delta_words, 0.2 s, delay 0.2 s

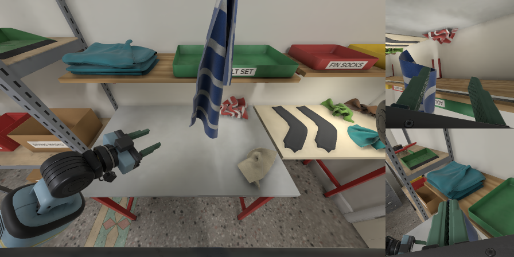R 86 -53 345, -82 27 51, 53 0 85, 2. L -139 332 274, 58 35 73, -67 -31 68, 53. Base. Head 0 46. Camera 1305, 0 72 70, 100 0 0

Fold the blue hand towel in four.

R right 0 tipaway 0 close 2 L right 29 up 7 near 3 tipnear 3 cw 1 tipright 13 open 5 B500500500 E500500
